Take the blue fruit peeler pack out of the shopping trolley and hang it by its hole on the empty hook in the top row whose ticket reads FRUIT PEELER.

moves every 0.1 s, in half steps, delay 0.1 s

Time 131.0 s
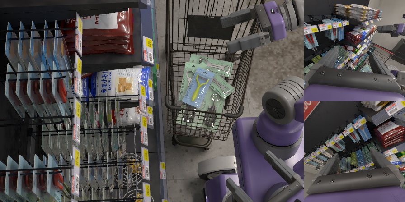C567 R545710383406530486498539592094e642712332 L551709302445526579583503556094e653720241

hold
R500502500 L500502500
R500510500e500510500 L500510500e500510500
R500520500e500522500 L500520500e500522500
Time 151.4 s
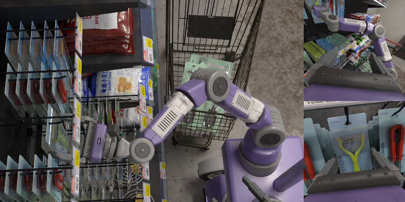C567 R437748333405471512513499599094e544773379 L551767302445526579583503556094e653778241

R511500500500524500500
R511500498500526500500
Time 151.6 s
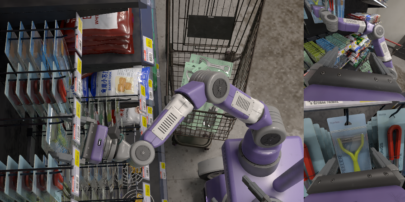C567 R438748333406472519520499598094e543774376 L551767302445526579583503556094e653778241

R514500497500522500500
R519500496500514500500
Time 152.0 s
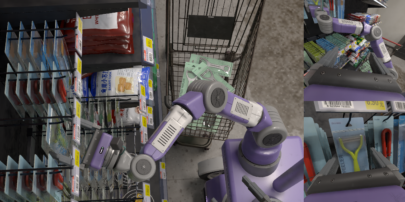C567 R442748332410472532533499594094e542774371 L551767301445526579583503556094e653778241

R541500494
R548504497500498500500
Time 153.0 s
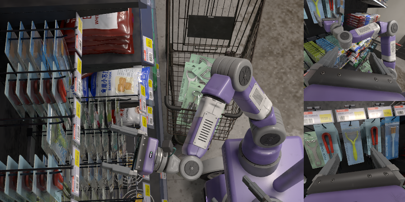C567 R473758328406471516517499599094e560762385 L551767302445525579583503556094e653778241

hold
R500500500500500500500
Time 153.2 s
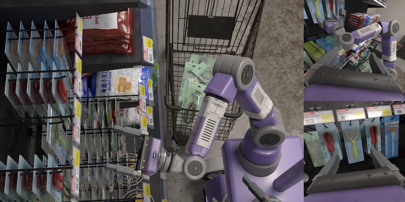C567 R473759328405471515516499599094e561762385 L551767302445526579583503556094e653778241

hold
R499500497
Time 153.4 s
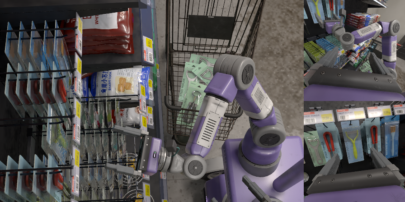C567 R473759328405471516517499599094e561762385 L551767302445526579583503556094e653778241

hold
hold
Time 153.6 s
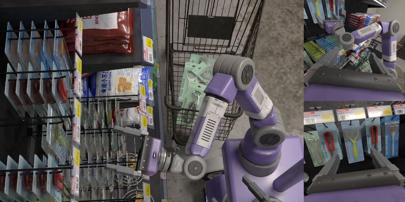C567 R473759328405471516517499599094e561762385 L551767302445526579583503556094e653778241

hold
hold
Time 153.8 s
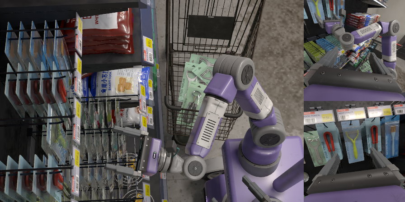C567 R473759328405471516517499599094e561762385 L551767302445526579583503556094e653778241

hold
hold
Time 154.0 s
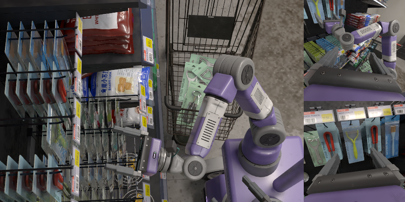C567 R473759328405471516517499599094e561762385 L551767302445526579583503556094e653778241

hold
hold
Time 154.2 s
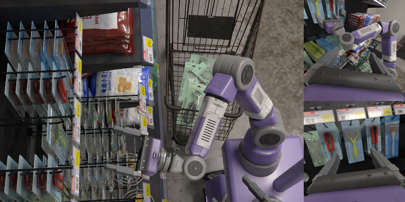C567 R473759328405471516517499599094e561762385 L551767302445526579583503556094e653778241

hold
hold
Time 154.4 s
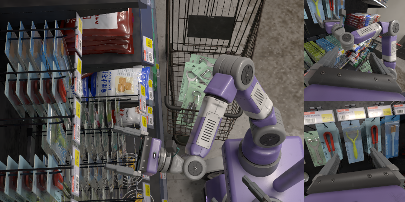C567 R473759328405471516517499599094e561762385 L551767302445526579583503556094e653778241

done
